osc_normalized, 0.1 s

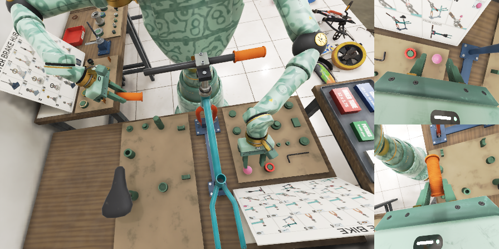R 340 -309 281, -1 45 -89, 100 1 0, 30. L 618 147 103, 48 0 -88, 0 -100 0, 50. Base. Camera 746 -36 787, -44 -7 -90, 10 99 -13

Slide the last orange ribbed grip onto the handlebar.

[0.001, 0.031, 0.058, 0.095, 0.010, 0.001, 1.00, 0.009, -0.009, -0.065, 0.000, 0.000, 0.000, 0.09, 0.000, 0.000, 0.000]
